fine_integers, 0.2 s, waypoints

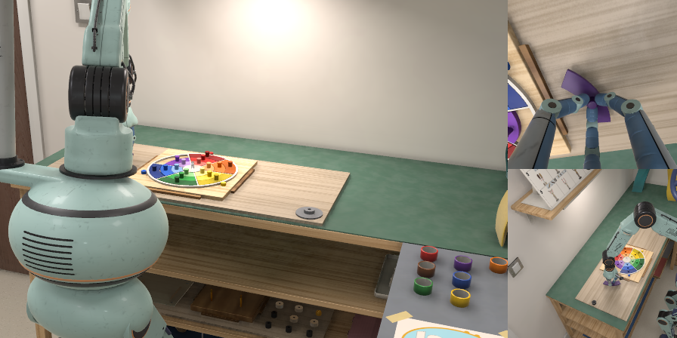R 433 217 39, 1 0 -100, 66 75 1, 10, tips 0 -14 146, 12 6 146, -10 6 147. Base. Camera -1238 -747 734, 89 29 -36, 32 -95 2
43291,21682,3940,11146,29314,65,1001,0,-1383,14641,1174,640,14646,-1043,554,14667,0,0,0

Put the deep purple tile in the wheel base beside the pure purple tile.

43583,21041,6032,11877,29074,56,0,0,-173,14038,-178,-108,13850,315,-193,13769,-4,0,0
